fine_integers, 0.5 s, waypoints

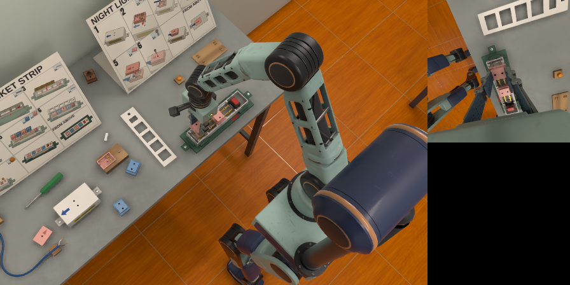R 438 50 90, 0 0 -100, 100 -5 0, 33. Base. Camera 26 489 1467, 23 -29 -93, -69 -72 6
43840,4954,9020,-22727,-21669,45,3270,0,0,0

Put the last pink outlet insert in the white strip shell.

43422,4787,7109,-22358,-22070,27,2309,7,-2,1
